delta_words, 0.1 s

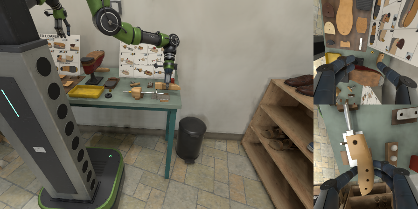R 71 396 797, -1 100 2, 9 -2 100, 29, tips 0 -23 144, 12 22 146, -12 24 146. L -586 172 1048, 0 100 0, 3 0 100, 50, tips 0 34 145, 12 -33 147, -12 -33 147. Base. Camera 1265, 1 56 83, 100 -2 0

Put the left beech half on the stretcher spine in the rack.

R left 1 down 5 close 15t500524490i500478492m500476491 L right 0 open 1t500500500i500500500m500500500 B500500500
